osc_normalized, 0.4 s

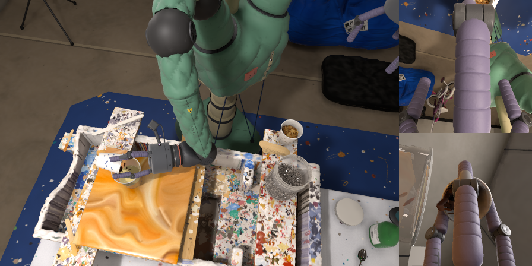R 282 -633 379, -37 -91 17, 81 -23 54, 48. L 492 -59 641, 0 0 -100, 0 -100 0, 102. Camera 618 -604 1075, -36 26 -89, 57 82 1

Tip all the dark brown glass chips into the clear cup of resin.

[0.020, 0.016, 0.027, -0.177, 0.136, 0.010, 0.11, 0.000, 0.000, 0.000, 0.000, 0.000, 0.000, -1.00]
